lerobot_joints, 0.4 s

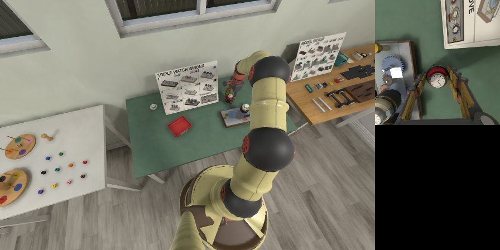R joints 17 29 40 62 0 48 65, 678 -193 57, 0 0 -100, 99 14 0, 57. Torso joints 254. Base. Camera 45 183 887, 47 -4 -88, -9 -100 0
{"j1.pos": 16.7, "j2.pos": 28.9, "j3.pos": 40.5, "j4.pos": 61.9, "j5.pos": 0.3, "j6.pos": 48.4, "j7.pos": 64.9, "grip.pos": 43, "t1.pos": 253.7, "forward.pos": 0.0, "left.pos": 0.0, "turn_left.pos": 0.0}

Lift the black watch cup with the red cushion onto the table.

{"j1.pos": 16.7, "j2.pos": 29.3, "j3.pos": 40.7, "j4.pos": 61.8, "j5.pos": 0.3, "j6.pos": 47.8, "j7.pos": 64.9, "grip.pos": 39, "t1.pos": 253.8, "forward.pos": 0.0, "left.pos": 0.0, "turn_left.pos": 0.0}
